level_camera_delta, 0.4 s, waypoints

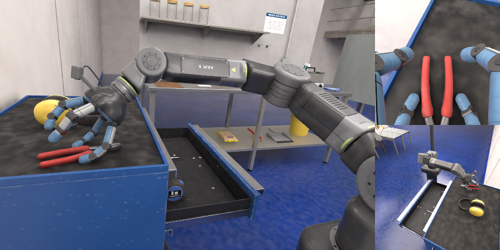R -242 207 442, -62 65 -45, -5 54 84, 90, tips 0 -53 147, 52 0 147, 0 52 147, -52 0 147. Camera 449, 3 32 95, 100 -8 0

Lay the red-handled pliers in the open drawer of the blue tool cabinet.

R504511502501501500469t500517498i478500497m500478497r522501497
